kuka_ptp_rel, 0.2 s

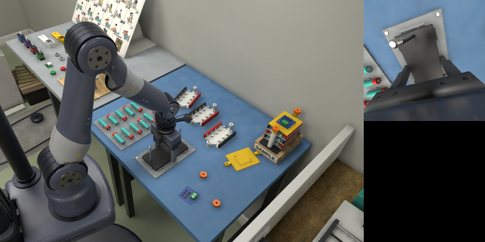R joints -5 28 110 0 42 -8, 406 32 13, 0 0 -100, 24 -97 0, 79. Torso joints 520. Base. Camera 72 -612 878, 38 61 -70, 87 -49 4

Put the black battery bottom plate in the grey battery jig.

PTP_REL {A1 -0.04, A2 0.02, A3 -0.01, A4 -0.04, A5 0.07, A6 0.08}
GRIP(96.2)
